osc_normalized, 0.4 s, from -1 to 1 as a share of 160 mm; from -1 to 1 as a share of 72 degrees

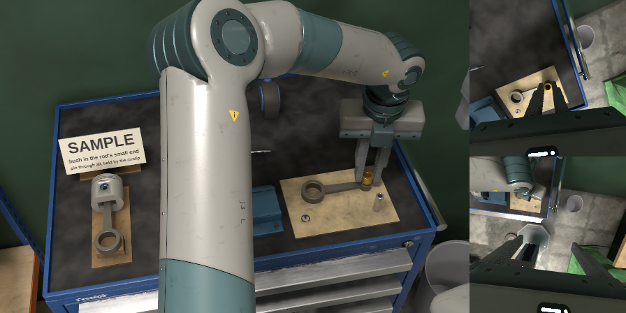R 402 -187 339, 0 0 -100, 0 -100 0, 128. L 554 -91 41, -1 0 -100, -24 -97 0, 21. Camera -2 209 817, 64 -7 -77, -16 -99 -4

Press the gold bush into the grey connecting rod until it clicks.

[0.000, 0.000, 0.000, 0.000, 0.000, 0.000, -1.00, -0.015, 0.005, -0.017, -0.018, -0.057, 0.000, 1.00]
